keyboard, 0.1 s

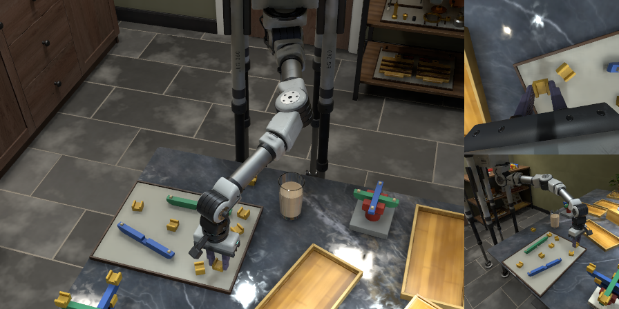R -90 1303 992, 0 100 0, -93 0 38, 29. Base. Camera 1358, -3 68 74, 100 4 0

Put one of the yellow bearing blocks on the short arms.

> r3 x10
